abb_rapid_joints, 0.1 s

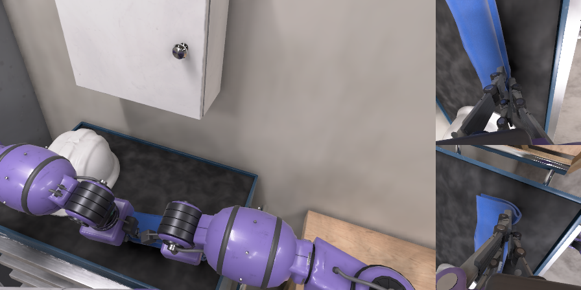R joints 114 69 -71 134 -100 86 -4, 493 -65 1011, 33 4 -94, -94 -11 -33, 2. L joints 114 74 -71 139 81 -90 9, 472 108 1011, 33 4 -94, -94 -11 -33, 2. Torso joints 403. Camera 112 -208 1740, 72 19 -67, 33 -94 8
T_ROB_R: MoveAbsJ [114.4,68.8,-70.9,134.3,-99.9,86.4,-4.0], vmax, fine, tool0;
T_ROB_R: g_MoveTo 1.9;
T_ROB_L: MoveAbsJ [114.1,73.9,-71.0,139.3,81.3,-89.7,8.9], vmax, fine, tool0;
T_ROB_L: g_MoveTo 1.8;
Set_torso [402.9];

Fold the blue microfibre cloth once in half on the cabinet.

T_ROB_R: MoveAbsJ [113.8,68.6,-71.2,134.8,-99.7,86.6,-3.6], vmax, fine, tool0;
T_ROB_R: g_MoveTo 5.3;
T_ROB_L: MoveAbsJ [113.2,73.8,-71.3,140.0,81.1,-89.4,9.7], vmax, fine, tool0;
T_ROB_L: g_MoveTo 5.1;
